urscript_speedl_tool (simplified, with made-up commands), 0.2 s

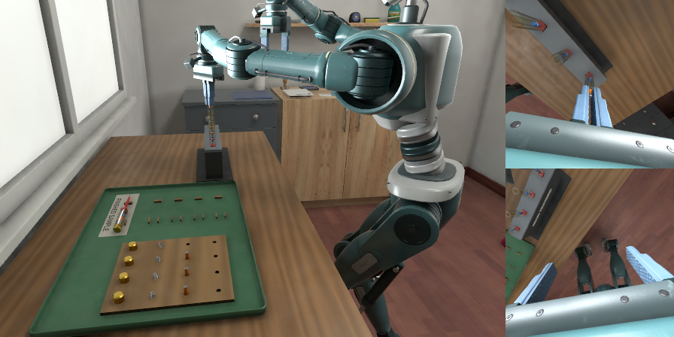R 71 111 1210, 0 100 0, 55 0 84, 110. L -146 255 1230, 0 100 0, -67 0 74, 6. Base. Camera 442, 0 38 93, 100 0 0

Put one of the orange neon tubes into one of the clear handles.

right: speedl(in_tool([0.000, 0.000, 0.000, 0.00, 0.00, 0.00]), a=5)
right: rq_move(0)
left: speedl(in_tool([-0.001, -0.002, 0.005, 0.00, 0.00, 0.00]), a=5)
left: rq_move(255)
set_base([0.000, 0.000, 0.00])
